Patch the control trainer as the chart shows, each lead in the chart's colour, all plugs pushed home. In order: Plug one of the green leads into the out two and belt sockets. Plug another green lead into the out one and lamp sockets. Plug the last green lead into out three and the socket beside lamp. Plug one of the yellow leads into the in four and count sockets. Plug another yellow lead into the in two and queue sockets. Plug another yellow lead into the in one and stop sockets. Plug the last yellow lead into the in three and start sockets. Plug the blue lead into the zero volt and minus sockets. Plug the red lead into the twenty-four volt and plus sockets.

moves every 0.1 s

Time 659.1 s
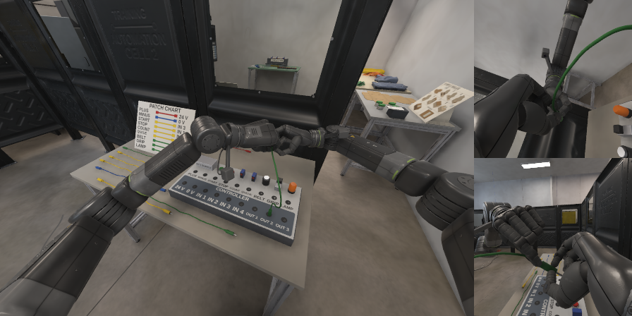C538 R528576361422551464438441551002t518534607i519556608m507545562r490543556l478542551e605562295 L527570354543572555413548506000t515461623i516443624m507456570r491460562l479461556e422583303 E500534

Lm500500497r500500497l500499498
Lt501491497i501508497m500500497r500500497l501499498
hold
Lm500500497r499499498l500499498
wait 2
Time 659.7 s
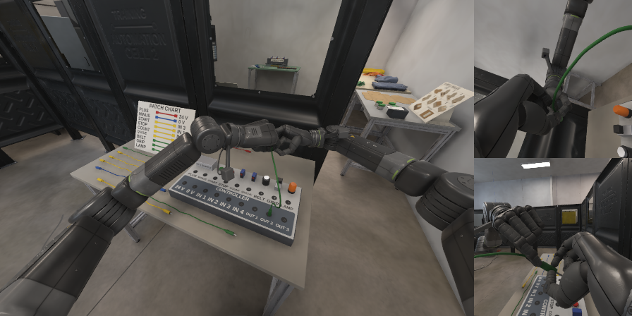C538 R528576361422551464438441551002t518534607i519556608m507545562r490543556l478542551e605562295 L527570354543572555413548506000t515461623i516444624m507456564r490459557l479459552e422583303 E500534

R499498499501501501500t500504498i501497499 Lm500499498r500499499l500499499
R499498499501502503500t500500501i500499500
R499499498502503504500t500499500i500501500
R501498499t500498500i499502500 Lr500498499
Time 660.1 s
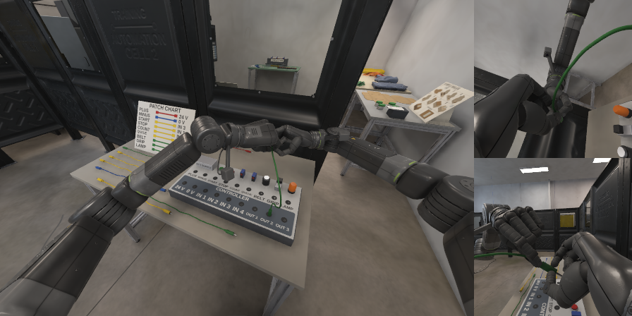C538 R528575361419549467441438552003t518533607i519556608m507545562r490543556l478542551e606563294 L527570354543572555413548506000t515461623i516444624m507455562r490458556l478458551e422583303 E500534

R511492506500502500500t500497500i499503499
R523485516498503498500t500497500i499503500 L499500499499499500500
R533480524499510500500t500494500i499509500m500499504r500499504l501498503 L498505501494497501500
R537477528500518504500t500497499m500499506l500499503 L499511503488495502500
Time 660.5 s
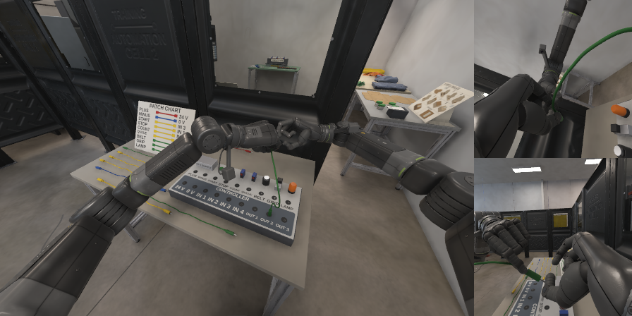C538 R537570368416548473446438558010t518528607i518563608m507544564r490542558l478541552e606561294 L526572355542575552412548502000t515461623i516444624m507455562r490457556l478458551e422583303 E500534

R536477526501525508500r500498507l500499503 L499517504481492504500
R532477523502528509500t499501500m500500506l501499506 L500520505477490505500
R529477518503530509500m500500506r500500504 L499522506475489505500
R528475514503530508500r500500502l501499504 L499523507475490505500
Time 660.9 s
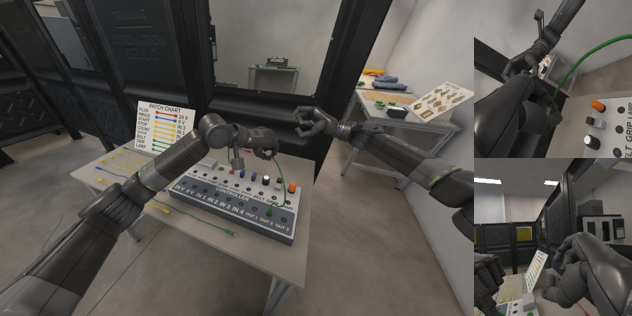C538 R550561379408538508478432570012t517528607i517567608m507544572r490541564l479540558e615562286 L526581356531590531411539477000t515461623i516444624m507455562r490457556l478458551e426581305 E500534

R528473508503530508500r500500502 L498524508475490505500
R525470503504530507500l500499501 L499524508475489505500
R518469496504530505500m500500501 L499524508475489505500
R508470490504530503500r500500501 L499525507476489505500
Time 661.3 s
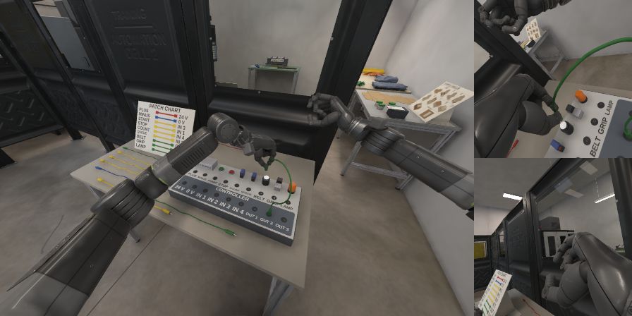C538 R559550381415529545512428569012t517528607i517567608m507544574r490541565l479539559e624564274 L525591359523597503414522454000t515461623i516444624m507455562r490457556l478458551e433579307 E500534

R499475485501529498500 L498529508476489505500
R493483483497528494500 L498534507476490505500
R493493484492523488500 L498541507480492504500
R496506485486518485500e504478497 L498545504486494503500
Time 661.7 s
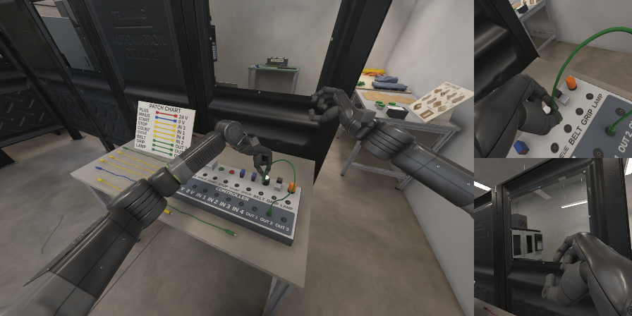C538 R558545376438540568528430566012t517528607i517567608m507544574r490541566l479539559e627567268 L525605361519595476420501440000t515461623i516444624m507455562r490457556l478458551e441580307 E500534

R502515486482513482500e505473495 L498541502492496502500
R503520485481508482500 L499530500
R504517485483505484500 L500516499
R502514487487502487500
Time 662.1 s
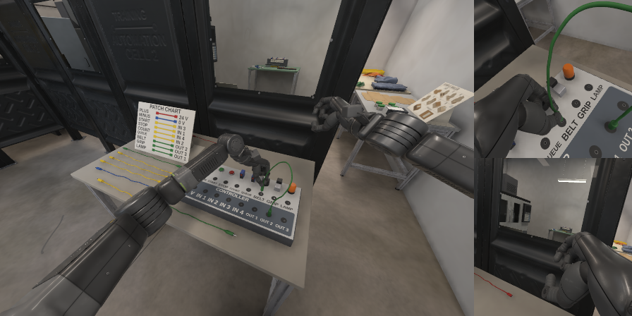C537 R560553372456564563522440577012t517528607i517567608m507544574r490541566l479539559e629558267 L525616361518594472421497439000t515461623i516444624m507455562r490457556l478458551e443585306 E500534

R501508492492501492500
hold
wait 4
R498498499
R498497499
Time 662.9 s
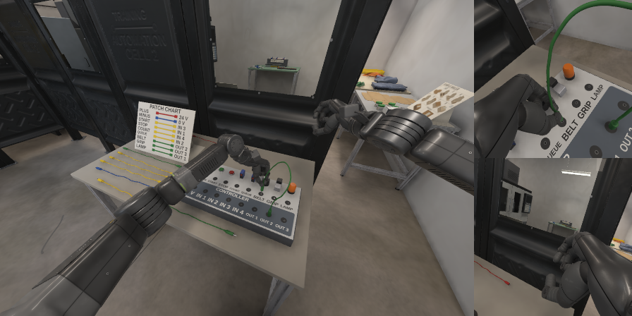C537 R561556370461571559519444581012t517528607i517567608m507544574r490541566l479539559e629557267 L525617361518594473421497439000t515461623i516444624m507455562r490457556l478458551e443585306 E500534

hold
R499498499
hold
hold
L498501498503500497500
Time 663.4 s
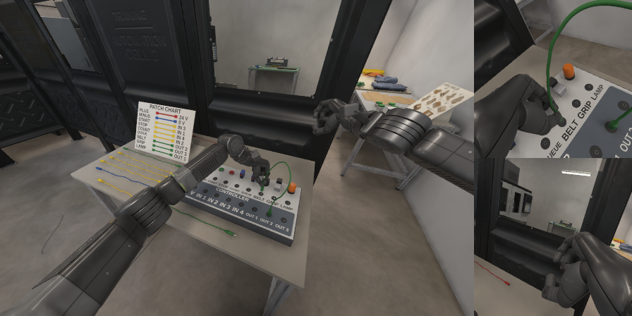C537 R561555370461571559519444581012t517528607i517567608m507544574r490541566l479539559e629556267 L525617361518594473421497439000t515461623i516444624m507455562r490457556l478458551e443585306 E500534

L497504498505501495500
L496506498504501495500
L498505499
L499505499
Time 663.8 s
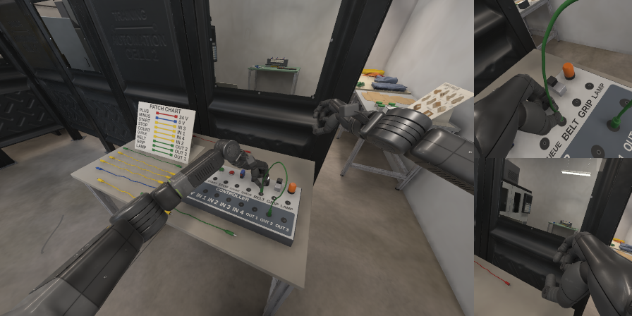C537 R561555370461571559519444581012t517528607i517567608m507544574r490541566l479539559e629556267 L524619361523595477421504439000t515461623i516444624m507455562r490457556l478458551e440589304 E500534

L500504499
L499505499
L499505499
hold
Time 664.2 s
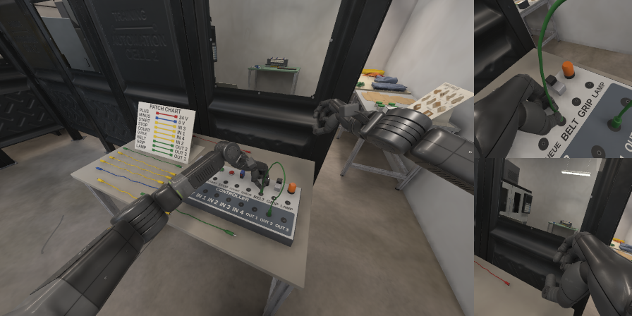C537 R561555370461571559519444581012t517528607i517567608m507544574r490541566l479539559e629556267 L525621361523595477421504439000t515461623i516444624m507455562r490457556l478458551e440589304 E500534

hold
hold
hold
L498505498
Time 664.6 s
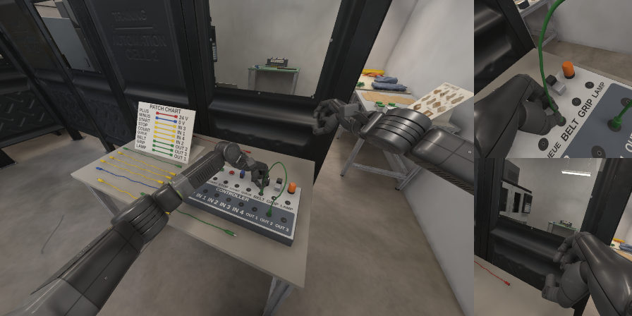C537 R561555370461571559519444581012t517528607i517567608m507544574r490541566l479539559e629557268 L525621362523595477421504439000t515461623i516443624m507455562r490457556l478458551e440590304 E500534

L498507498t501489497i502510497
L497510498t501489496e497502500
L498510499i502510496
L497512499t501489496i502511496
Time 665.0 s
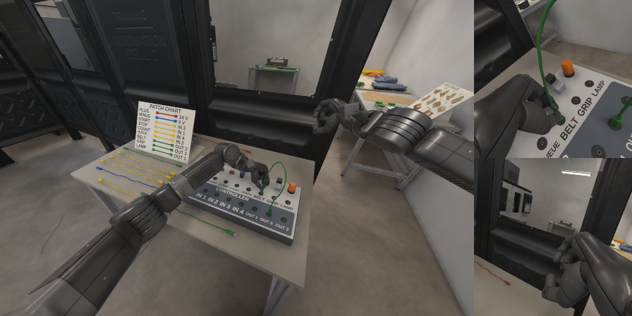C537 R561555370461571559519444581012t517528607i517567608m507544574r490541566l479539559e629556268 L525622362523595477421505439000t516459623i517443625m507455562r490457556l478458551e440589304 E500534

L498513499
L498514498
L498514498
hold
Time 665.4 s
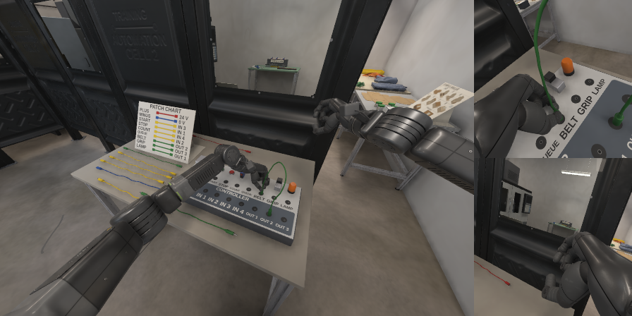C537 R561555370461571559519444580012t517528607i517567608m507544574r490541566l479539559e629556268 L525624362524594477421505439000t517459623i518443625m507455562r490457556l478458551e440590304 E500534

hold
hold
hold
hold
R501504492494498495500 L499505499499501501500t499491497i500510497m500500501r500500501
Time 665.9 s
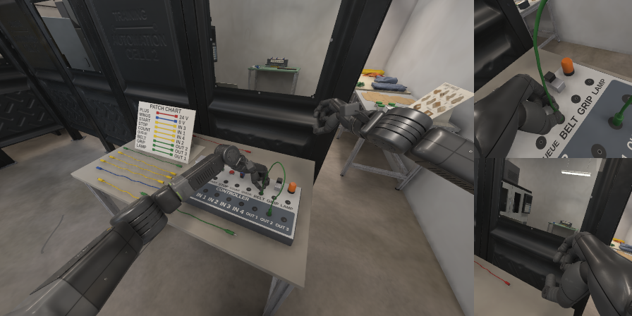C537 R561555370461571558518444581012t517528607i517567608m507544574r490541566l479539559e629556268 L525624362524594477421505439000t517459623i518443625m507455562r490457556l478458551e440590304 E500534

R502509482489495490500 L499500499500503501500t499500500i500503499m500501505r500501502l501501503
R503513472484492485500 L499499499500505501500t498509501i498494500m500501509r500502505l501503505
R503516467481491483500 L498497500500504501500t499512501i498492500m499501510r500502509l500502504
R503517464479490482500 L495485504500499501500t499513501i498491501r500502507l500501503
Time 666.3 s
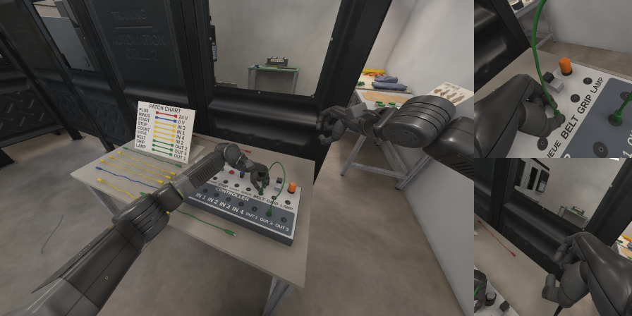C538 R563562358472588538501461592012t517528607i517567608m507544574r490541566l479539559e630553264 L524623361521595476418504443006t515468624i516437625m506457572r490459563l479461556e441589304 E500534

R503518463478490481500 L491468508500495500500t500508501i499495501l500500502
R503518463479490481500e499488502 L490452511500495500500t500502500m500500501r500500502
R502518465480490482500 L490444510m500500501l500500502
R502515471483492485500 L486441505500499500500
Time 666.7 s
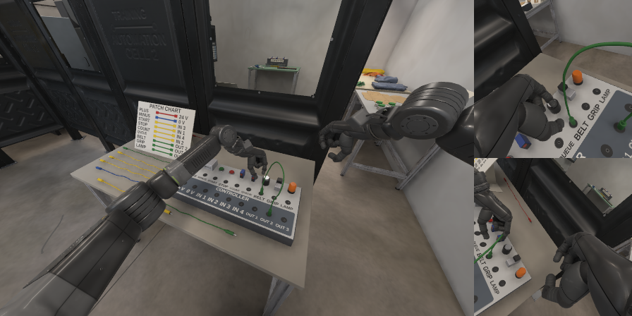C538 R566569344492599510482489598012t517528607i517567608m507544574r490541566l479539559e630549264 L521605366522595477421504439012t515473624i515434626m506457574r490460566l478461558e440581307 E500534

R502512478486494488500 L478443500500498500500l500500502
R500506487492497493500 L466453493500496500500
L455462487499495500500e460489497
L447473482499494500500e451496491
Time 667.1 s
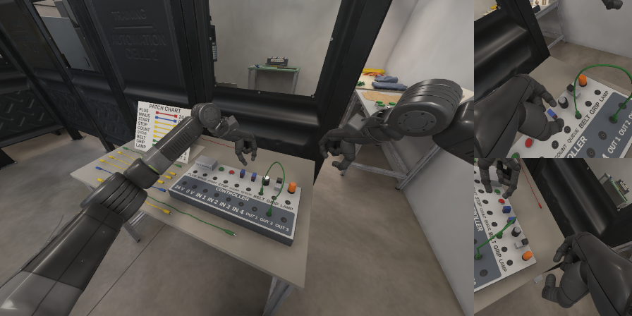C538 R566572339500600500478500597012t517528607i517567608m507544574r490541566l479539559e629548266 L510589363523595478424504435012t515472624i515434626m506457574r490459566l478461559e429574307 E500534

R499499499 L444480479498493500500
L443486477498493500500
L443486478498493500500
L443486478498493501500
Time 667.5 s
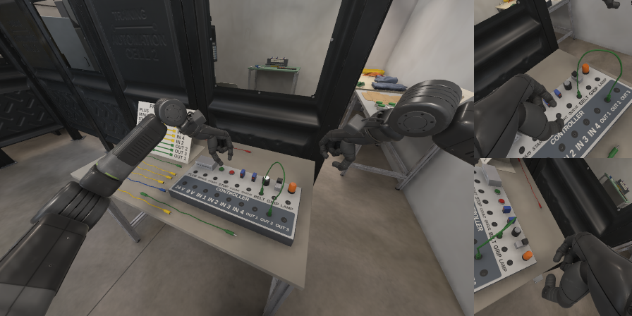C537 R567572339500600500478500597012t517528607i517567608m507544574r490541566l479539559e629548266 L486582355526594479431503427012t515472624i515434626m506457574r490459566l478461559e410575301 E500534

L443486478498493501500
L443486477499493501500
L442486477499493500500
L442486477498493500500
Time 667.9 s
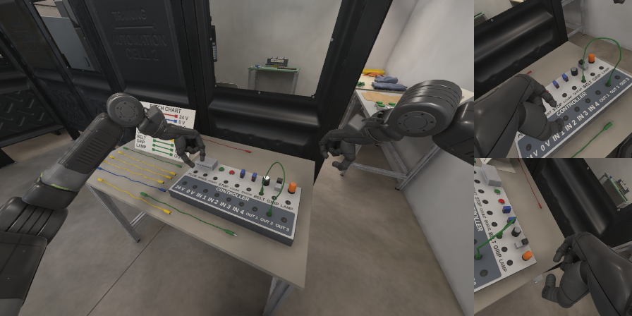C537 R567572339500600500478500597012t517528607i517567608m507544574r490541566l479539559e629548266 L465577346527594481439501421012t515472624i515434626m506457574r490459566l478461559e394575291 E500534

L442486478498493500500e462491467
L443486478498493501500e464489465
L445486478499494501500
L454487481499495501500
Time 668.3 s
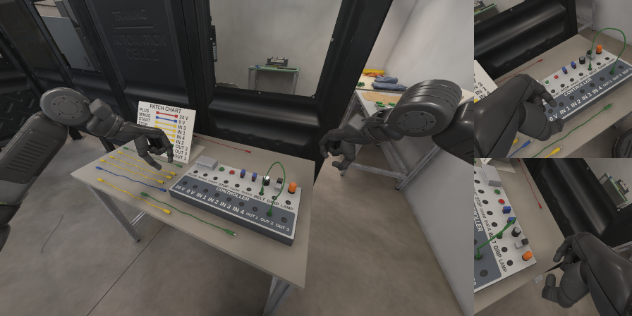C537 R567572340500600500478500597012t517528607i517567608m507544574r490541566l479539559e629548266 L444572338528594482446500416012t515472624i515434626m506457574r490459566l478461559e380571277 E500534

L464490486499496500500
L480494492
hold
L499499499
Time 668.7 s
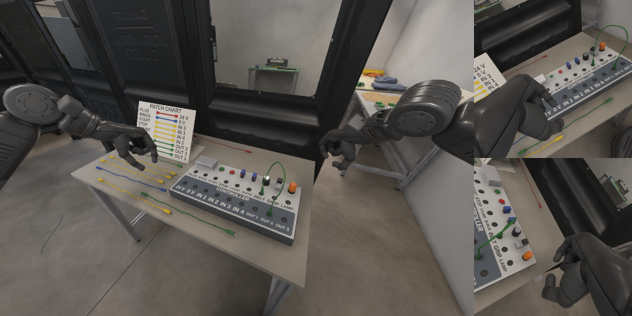C537 R567572340500600500478500597012t517528607i517567608m507544574r490541566l479539559e629548266 L437570335529594482449499414012t515472624i515434626m506457574r490459566l478461559e375570271 E500534

hold
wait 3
R501500499 L501500499
hold
hold
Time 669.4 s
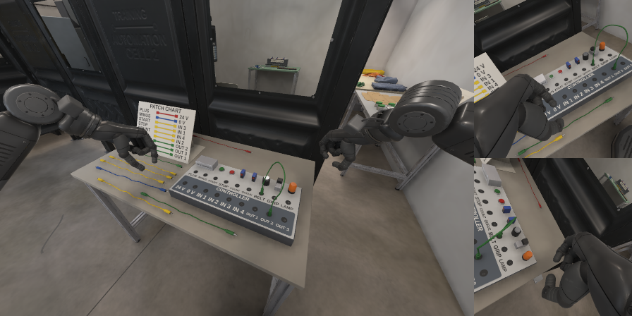C537 R567573340500600500478500597012t517528607i517567608m507544574r490541566l479539559e629548266 L437570335529594482449499414012t515472624i515434626m506457574r490459566l478461559e375570271 E500534

L501499499
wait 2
Lt500501500i500498500
Lt500509502i499489502
Lt499523502i499476501
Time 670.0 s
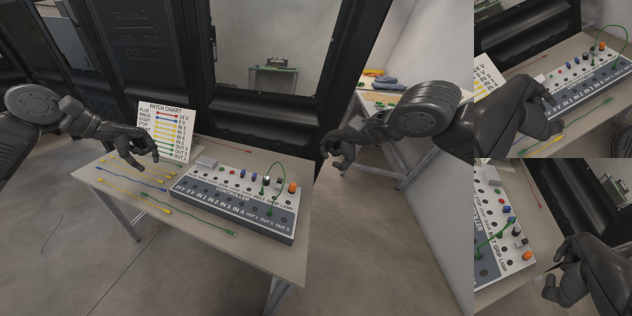C537 R567573340500600500478500597012t517528607i517567608m507544574r490541566l479539559e629548266 L437570335529594482449499414020t515477625i515428627m506457574r490459566l478461559e375570271 E500534

Lt500531500i500469499
Lt500531497i500471496
Li501482497
Lt500511498
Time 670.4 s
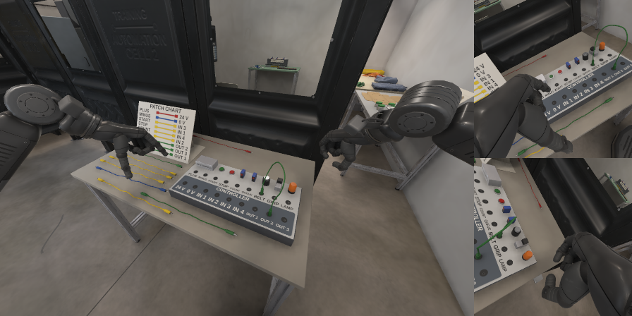C537 R567573340500600500478500597012t517528607i517567608m507544574r490541566l479539559e629548266 L437570335529594482449499414067t515508624i515396624m506457574r490459566l478461559e375570271 E500534

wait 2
Rt501499500i500500501
Rt501494507i498507509
Rt501482516i497522516
Rt499468517i498530515
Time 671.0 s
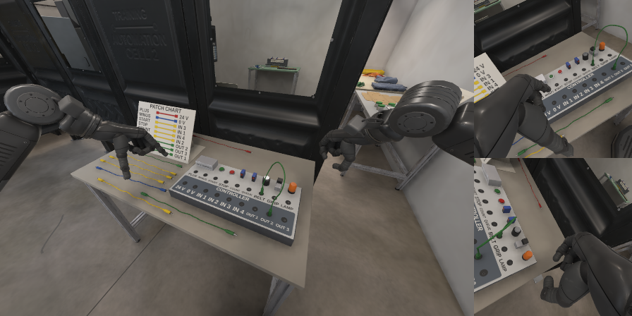C537 R567573340500600500478500597017t518525610i516571614m507544574r490541566l479539559e629548266 L437570335529594482449499414071t515512623i515396624m506457574r490459566l478461559e375570271 E500534

Rt500468510i500530506
Rt498478501
Rt498489498i501508498
hold
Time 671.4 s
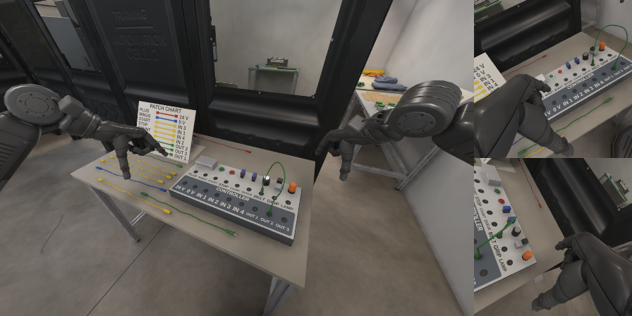C537 R567573340500600500478500597068t517491624i515604624m507544574r490541566l479539559e629548266 L437570335529594482449499414071t515512623i515396624m506457574r490459566l478461559e375570271 E500534

hold
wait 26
R500499499499499500500t500503501i500498501 L499500500t500497501i500501500
R499498498498496504500t500511501i500487502 L491509505501499502500t500489501i499506501
R497496497497492508500t500516501i500482502 L483520512502498504500t500485501i499511501
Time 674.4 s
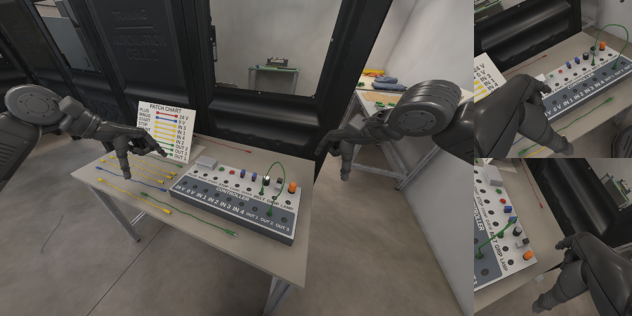C537 R567572339499600499476501597067t515491624i515602625m507544574r490541566l479539559e629548266 L436571336528594482449499414066t515509624i515400626m506457574r490459566l478461559e375570271 E500534

R496496497496488512500 L474530518503498505500t500486499i500509500
R494495496495485514500t499511500i499490500 L470535522503497506500t500489494
R494495496494484515500t499512500i499489500 L467538523503497506500t500489486i500507491
R495495496494485515500t500515500i500489500 L467538523504497506500t501489484i500510485
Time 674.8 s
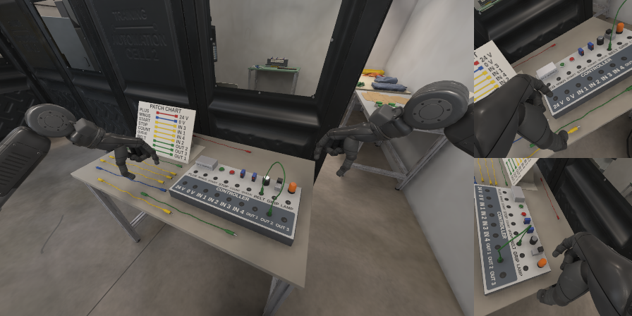C537 R564571338482598491458501591041t515508624i515584626m507544574r490541566l479539559e631550264 L425584344522597486452498412042t515491619i515411625m506457574r490459566l478461559e374573268 E500534

R496496497495488512500t500512500i500489500 L467538523504497506500t501491488i501511483
R497497498496491509500t500510500i500488500 L468538523504497507500t501489494i501510489
R497498498498495505500t500508500i500492500 L468539524504497507500t501490498i502510496
R499498499t500509500i500493500 L468539524504498507500t500494499i501510499
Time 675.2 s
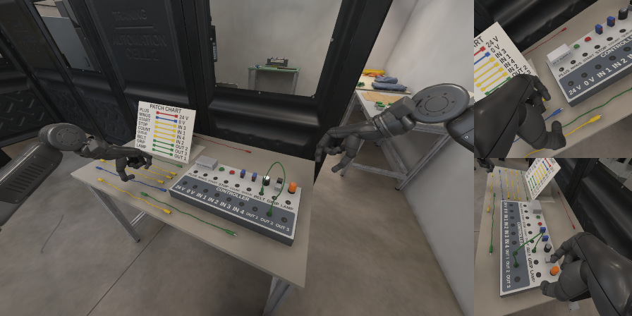C537 R563570337472594482447500585022t515520624i515572626m507544574r490541566l479539559e630552265 L413597352515598491455498411025t516480607i516424608m506457574r490459566l478461559e374577266 E500534

Rt501502500i501494499 L467538523504498507500t500499500i501505500
Rt501510497i502485496m500500498r500500498l500501498 L468538523504497507500t500501500i501505500
Rt500502500i500499500m499500500r500499500l501500500 L468540522504497506500i500503500
Rt500508498i500494498m500500499r500500499 L471541521504497506500t501498500e507509507
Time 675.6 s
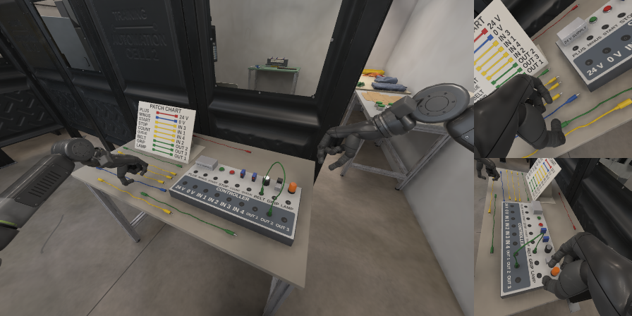C537 R562570337472594482447500585008t516529623i516560624m507544573r490541565l478539558e630552265 L400613362506600496458499409017t517477607i517432608m506457574r490459566l478461559e377581269 E500534

Rt500497501i499507502m500500501r500500501l500500501 L475544518504498505500t501496500
Rt499498501 L480545515503498505500t500499499i500502499
L489541508t500497498i501504498m500500498r500500498l501500499
L496533503t499500500i500501500m501500500r499500500l501500500
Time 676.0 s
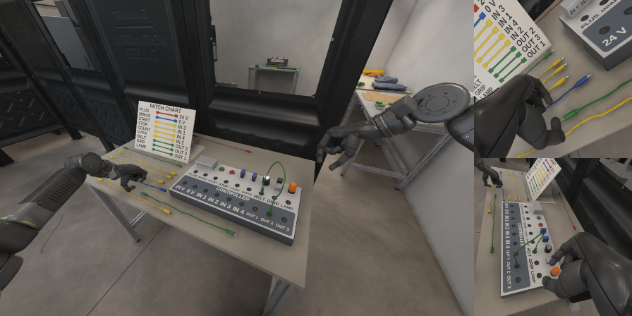C537 R562570337472594482447500585012t515528624i515565625m507544574r490540566l478539559e630552265 L390632369500600499461499408013t517474606i518435607m506457574r490459566l479461559e381586271 E500534

L499519500t500497499i500502499m500500499r500500499
L500506499t500499501i499498501m500500501r500500501
hold
hold
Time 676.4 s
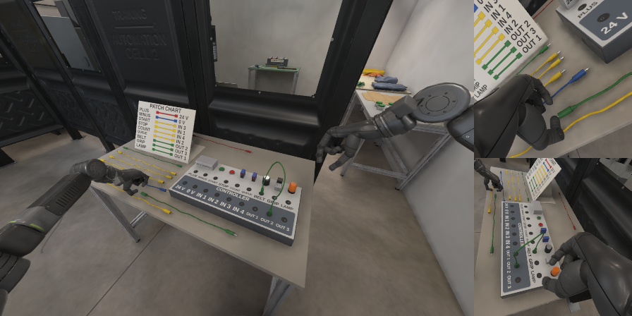C537 R562570337472594482447500585012t515528625i515566626m507544574r490540566l478539559e630552265 L390637369500600500461500408011t517472606i517435608m506457574r490460566l479461559e382588271 E500534

Li500499500
hold
hold
L501498500
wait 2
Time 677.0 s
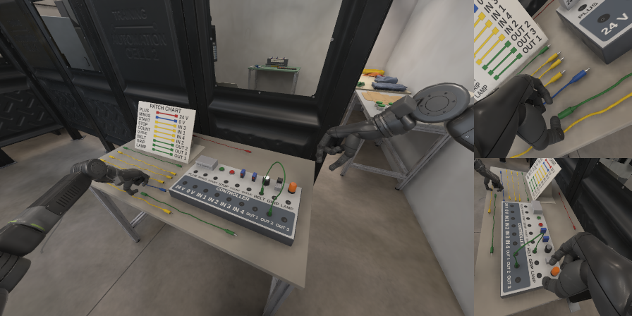C537 R562570337472594482447500585012t515528625i515566626m507544574r490540566l478539559e630552265 L390637369500600500461500408012t517472606i517434608m506457574r490460566l479461559e382588271 E500534

hold
L500507499
L499516499501501500500
L499521499
L499517499
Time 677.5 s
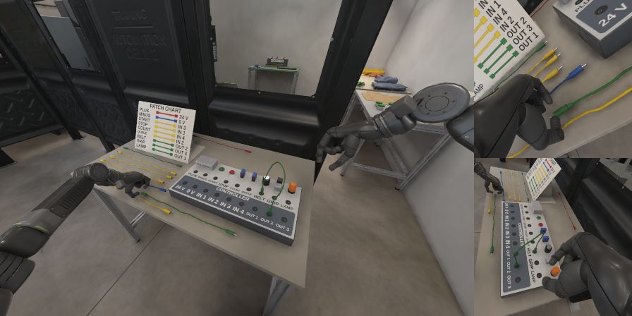C537 R562570337472594482447500585012t515528625i515566626m507544574r490540566l478539559e630552265 L390642369500600500460500408012t517472606i517434608m506457574r490460566l479461559e383590271 E500534

L500510499
L501504499500501500500
hold
L500498499
